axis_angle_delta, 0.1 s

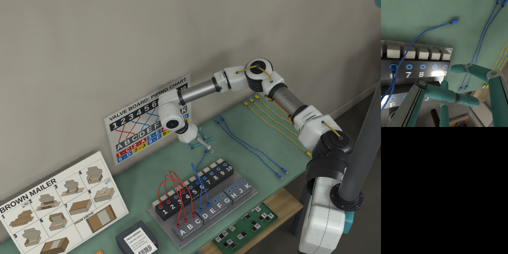R 489 -345 159, -37 -31 -87, -67 -56 49, 50, tips 0 54 154, 18 10 200, -17 10 200. Base. Camera 152 752 1565, 23 -63 -74, -95 -32 -2

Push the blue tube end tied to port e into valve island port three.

position: 1.7 -5.1 -2.7; rotation: -0.55 0.48 0.68 21.4; gripper: 5.0; thumb: 0.0 0.0 0.0; index: 0.1 0.0 0.0; middle: -0.1 0.1 0.0
base: 0.0 0.0 0.0
